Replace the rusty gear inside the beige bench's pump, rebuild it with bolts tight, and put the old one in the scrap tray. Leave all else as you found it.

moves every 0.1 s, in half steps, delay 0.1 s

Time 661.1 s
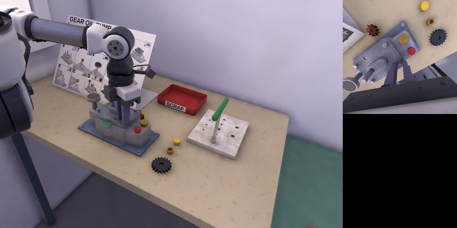C535 R472606389500600500574500433016e383539386

R500500500500386500500
R500500500500386500500
R500500500500388500500e500502500
R500500500501388502500
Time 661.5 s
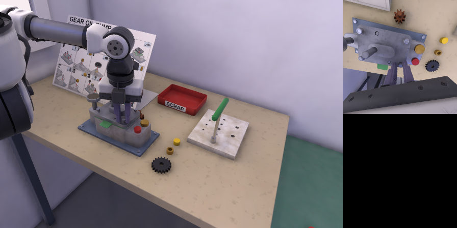C535 R472606390500600500600500506016e383539385

R500500500501388502500
R500500500500390500500
R500500500500404500500
R500498500500426500500e500504500
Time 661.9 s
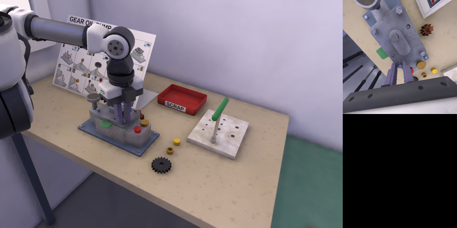C535 R472606389500600500567500574016e383538386

R502498499500458500500
R500500500500484500500
hold
R500500500500500500500
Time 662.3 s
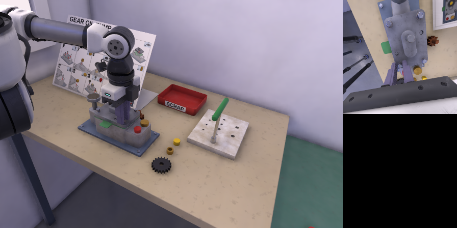C535 R472606389500600500546500589016e383539386

hold
R500500500500500500492
hold
hold
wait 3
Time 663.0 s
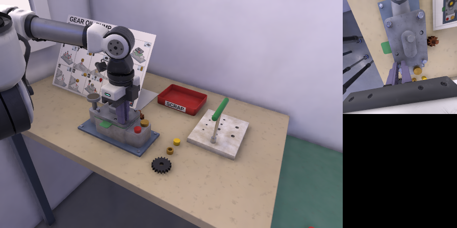C535 R472606389500600500546500589009e383539386

hold
R500502500500500500497
R500504500500504500500
R500504500500526500500
R500504500500554500500
R499504498500582500500
R499504498500602500500
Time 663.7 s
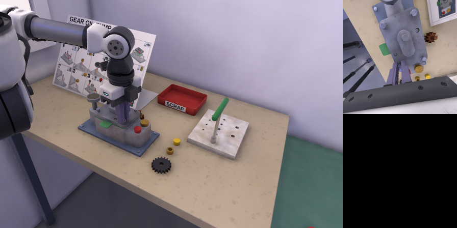C535 R472606390500600500560500580009e383539386

R499502498500612500500
R499502498500614500500e502506499
R499502498498614501500
R499502498498614501500
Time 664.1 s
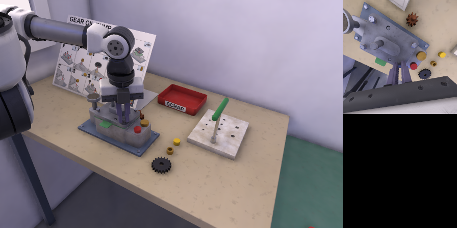C535 R473606390500600501598500518009e383539385

R499502498500616500500
R497502499500614500500
R497502499501614502500
R497504499501614502500
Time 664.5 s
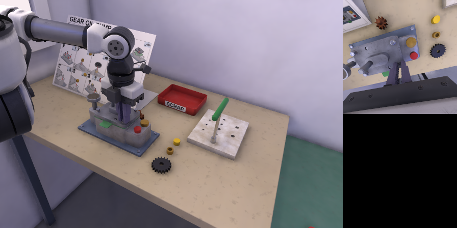C535 R473606390501600500582500442009e383539385

R496504498501614502500
R494504499498614501500
R496504500499614503500e496508500
R496504500499614503500
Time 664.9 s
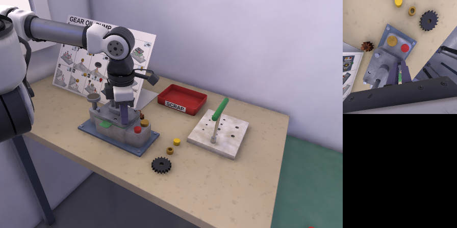C535 R473606389501600500516500401009e383539385

R494502501501614502500
R494502501501614502500
R495502503501614502500
R495502503501614502500e497506499
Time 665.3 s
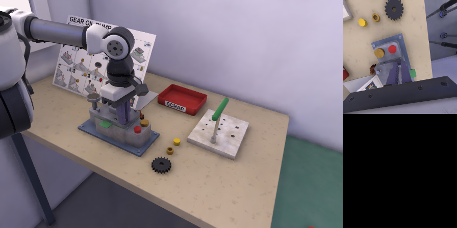C535 R473606389501600500441501419009e382540385

R495502503501614502500
R496500505501614502500
R498500504501614502500
R499502506501612502500e501500502
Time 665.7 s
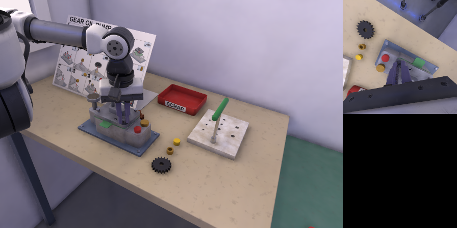C535 R473606389501600499401501486009e382540385

R499502506503612501500
R500502504502610499500
R500502504502596499500
R500502504500576500500
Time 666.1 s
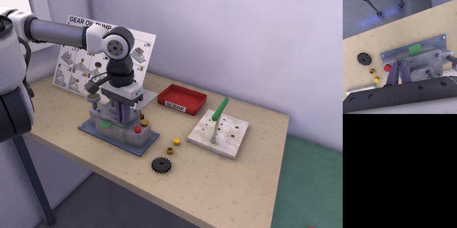C535 R473606389500600499420501559009e382540385

R500502504503546501500
hold
hold
R502502503500500500500
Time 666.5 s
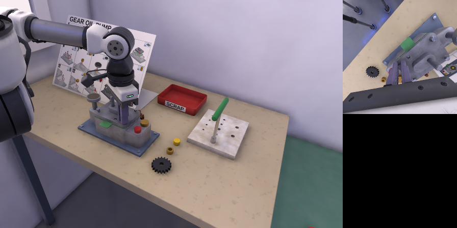C535 R472606389500600500446500584009e383540385

hold
hold
R500500500500500500500
hold
hold
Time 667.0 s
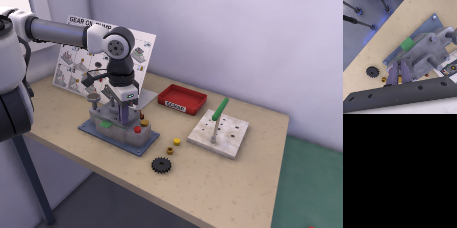C535 R472606389499600499446500584009e383540386

hold
R500500500500500500508
hold
hold
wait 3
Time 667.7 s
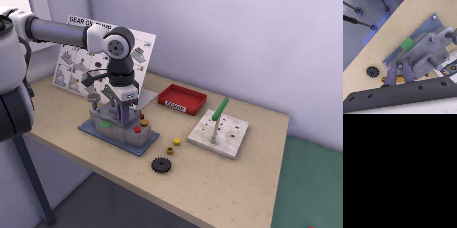C535 R472606389499600499446500584017e383540386

hold
R501502502
R501502502502498499500
R501502502502478499500
R500502500500452500500
R500500500500424500500
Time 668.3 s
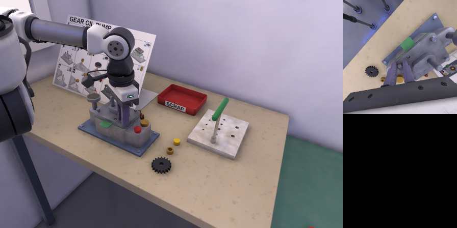C535 R473606389500600500442500581017e383540385

R498500501500402500500
R498500501500390500500
R498500501500388500500e499502498
R500500500500388500500
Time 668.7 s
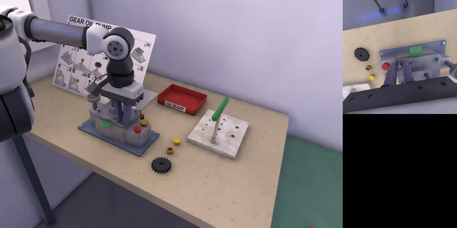C535 R472607389500600500405500531017e382539385

R500500500500388500500
R500500500500386500500
R500500500500386500500e500500500
R500500500500388500500
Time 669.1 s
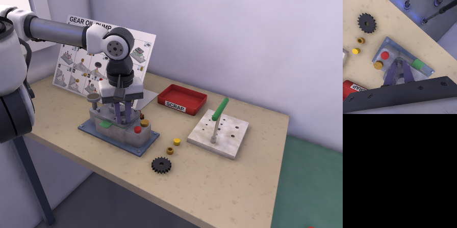C535 R472607390500600500411500454017e382538385

R500500500500388500500
R500502500500388500500
R502502499500388500500e501500502
R502500499502388499500
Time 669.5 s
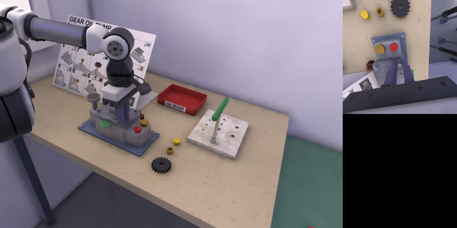C535 R472607390500600500471500404017e383538385

R500500500502386499500
R498500501500386500500
R500500500500388500500
R500498500500388500500
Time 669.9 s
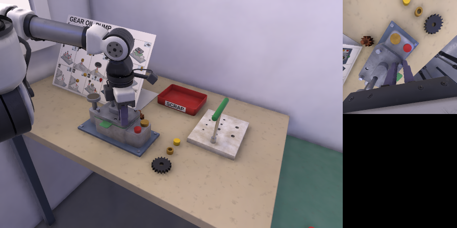C535 R472607390500600500548500412017e383537385

R500500500500388500500e500500500
R500498500500388500500
R500498500500388500500
R500498500500386500500
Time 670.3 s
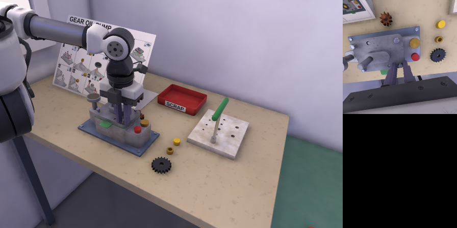C535 R472607389500600500596500472017e383536385

R500500500500386500500e501500502
R500500500500388500500
R500502500500390500500
R500502500500402500500
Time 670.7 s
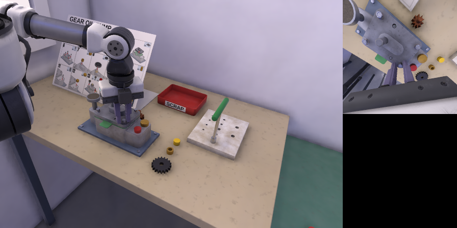C535 R472606389500600500587500549017e383536385

R500502500500420500500
R500500500500450500500
hold
R500500500500496500500
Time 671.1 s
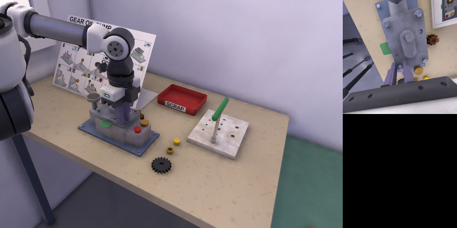C535 R472607389500600500547500588017e383535385

hold
R500500500500500500491
hold
hold
hold
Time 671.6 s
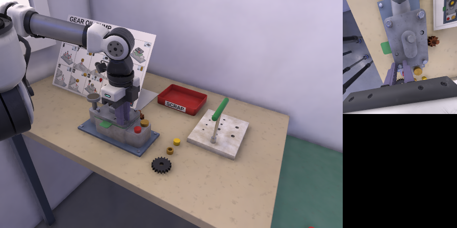C535 R472607389500600500545500589015e383534385

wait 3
R500502500
R502504499500502500500
R502504499500522500500
R502504499500548500500
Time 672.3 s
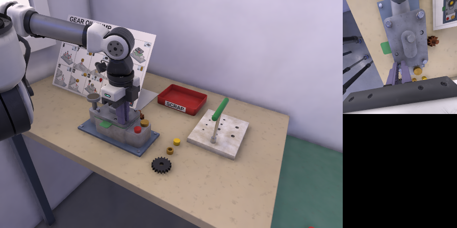C535 R472606389500600500547500588009e383534385

R502504499500578500500
R502504499500600500500e500510500
R501502497498610501500
R501502497498614501500
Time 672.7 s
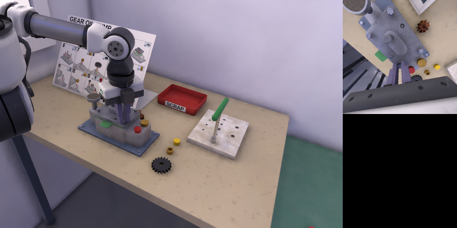C535 R472606390500600501587500549009e383535385

R501502497500614500500
R501502497500614500500
R498502497500614500500
R498502497498614501500
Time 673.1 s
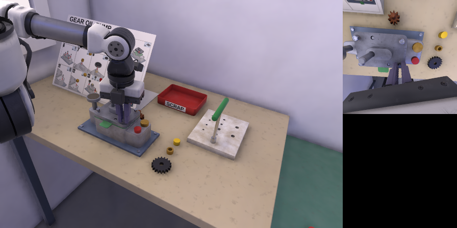C535 R473606390500600501596500473009e383536386

R496502498498614501500
R496502498498614501500e497512499
R496502498498614501500
R496502498501614502500
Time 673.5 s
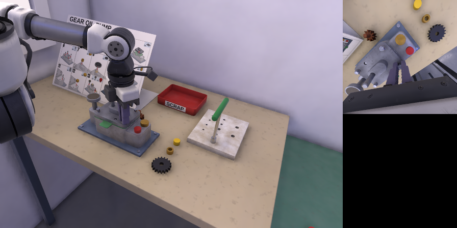C535 R473606390501600500548500412009e383537385

R497502499501614502500
R497502499499614503500
R496502500498614501500
R496500500500614500500
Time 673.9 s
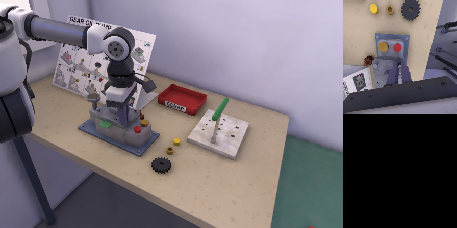C535 R473607389501600500471500404009e383538385

R497500502501614502500
R497500502501614502500
R497500502501614502500e498508501
R497500502501614502500
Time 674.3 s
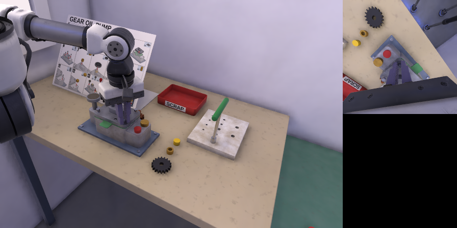C535 R473607389501600500412500453009e383538385

R498500504501614502500
R499500503500614500500
R499500503500614500500
R499500503502612499500
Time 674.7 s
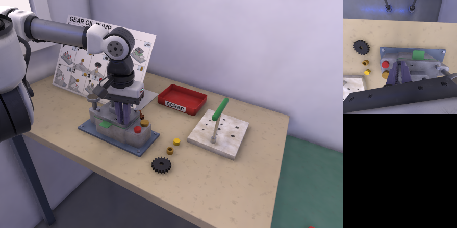C535 R473607389500600499405501530009e383539385

R499500503502600499500e500508500
R499500503502580499500
R499500503500550500500
hold
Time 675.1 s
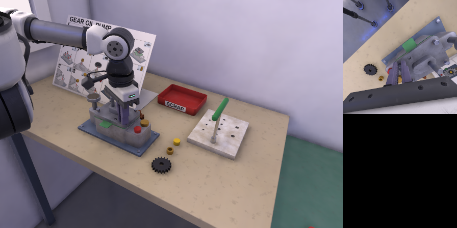C535 R473607389500600499442501582009e382540385

hold
hold
R501500502503500501507
hold
R501500502500498500500
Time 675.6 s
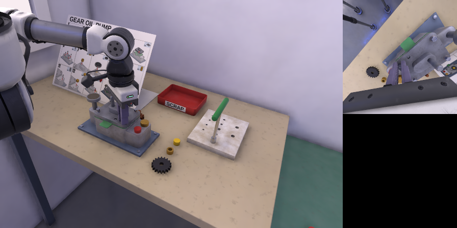C535 R473607389500600499446500584009e382540386

hold
hold
hold
hold
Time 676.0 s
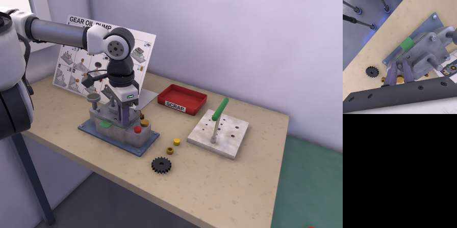C535 R473607389500600499446500584016e383540386

hold
R500502500500490500500
R500500500500466500500
R500500500500438500500
R500500500500412500500
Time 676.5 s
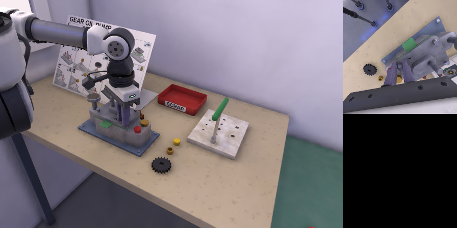C535 R473607389500600499433500575016e383540386

R502500499500396500500
R500500500500388500500
R500500500500388500500
R500500500500388500500e499504498
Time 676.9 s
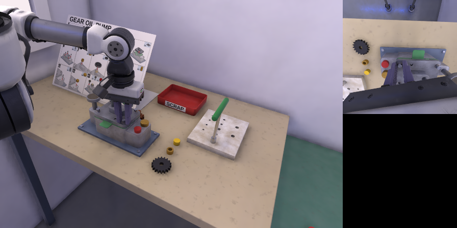C535 R473607389500600500401500511016e383539386

R500500500500388500500
R500502500500386500500
R500500500500386500500
R499500498500388500500
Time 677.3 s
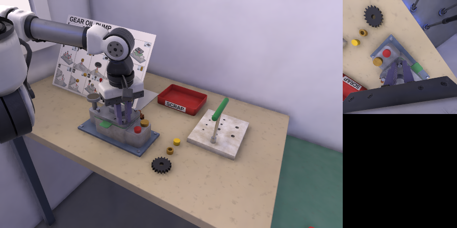C535 R473607390500600500416500445016e383539385

R499500498500388500500e500500500
R500500500500388500500
R501500502500388500500
R499500503500388500500
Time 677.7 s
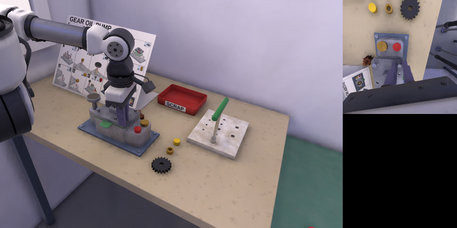C535 R473607389500600500490500401016e383538385

R498500501500386500500
R500498500500386500500e497500499
R500498500500388500500
R502500499500388500500
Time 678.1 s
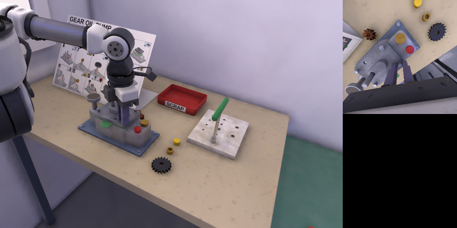C535 R472607389500600500564500423016e383537385

R500500500500388500500
R500500500500388500500e500498500
R500500500500386500500
R500500500500386500500
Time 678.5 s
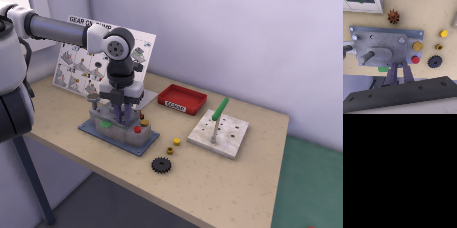C535 R472607389500600500600500492016e383536385

R500500500501388502500
R500502500500388500500e503498501
R500502500500394500500
R500502500500410500500
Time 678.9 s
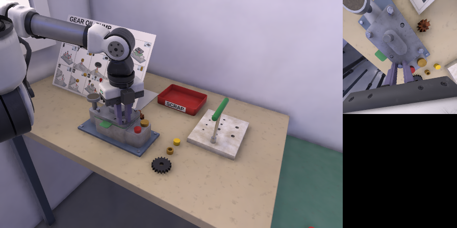C535 R473607389500600500576500565016e383535386

R500500500500434500500
R500500500500466500500
hold
hold
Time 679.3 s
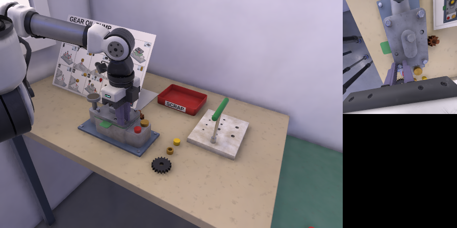C535 R473607389500600500545500589016e383535385

R500500500500500500484
hold
hold
hold
R500502500500502500500
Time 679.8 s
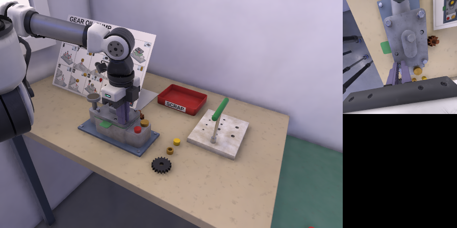C535 R473607389500600500545500589009e383534385

R500502500500522500500
R499502498500550500500
R499502498500582500500e500510500
R499502498500604500500
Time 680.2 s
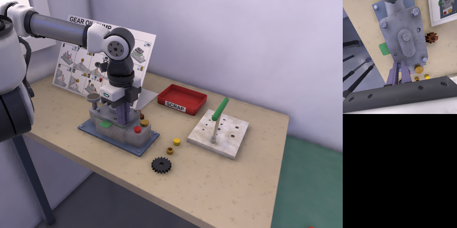C535 R473607389500600500554500584009e383534385

R499502498500616500500
R499502498500620500500
R499502498500620500500
R499502498500620500500e500510500
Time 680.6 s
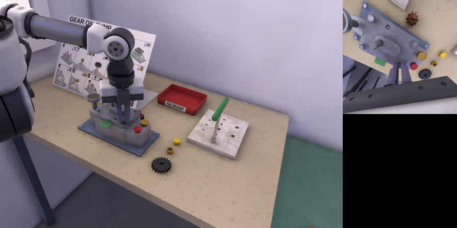C535 R473607389500600500598500518009e383536385

R499502498501622502500
R499502498501622502500
R497502499500620500500
R497502499498620501500
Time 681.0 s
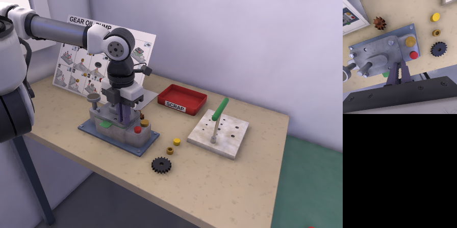C535 R473607390500600501579500438009e383537386

R497502499500620500500
R497502499501620502500e498510501
R497502499501614502500
R497502499501606502500
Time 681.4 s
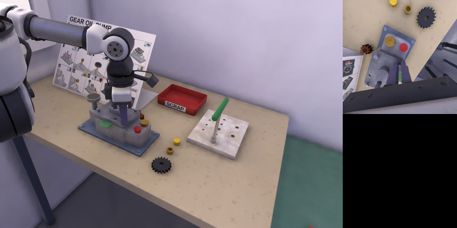C535 R473607389501600500508500400009e383538385

R497502499498592501500
R497502499501580502500
R497502499501568502500
R498502501500558500500
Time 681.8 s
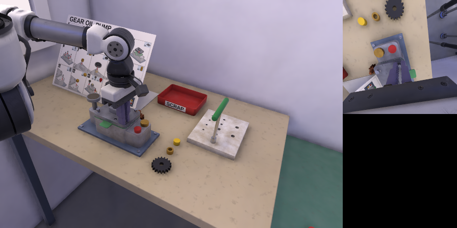C535 R473607389501600500445500417009e383538385

R498502501498548501500
R498502501500542500500e500508500
R498502501501540502500
R498502501501540502500
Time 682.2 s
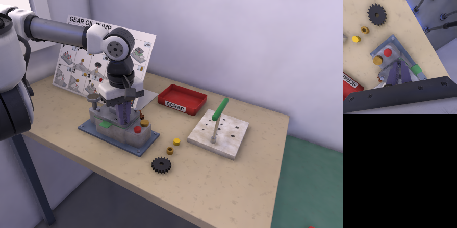C535 R473607389501600500421500438009e383538385

R498502501500540500500
R498502501500540500500
R500502500500540500500
R498502501500542500500
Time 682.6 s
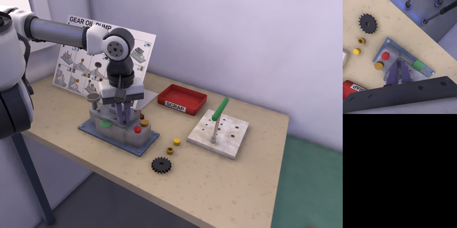C535 R473607389501600500406500465009e383539385

R498502501500542500500
R498500501500540500500
R498500501500532500500e502506499
R498500501501522502500
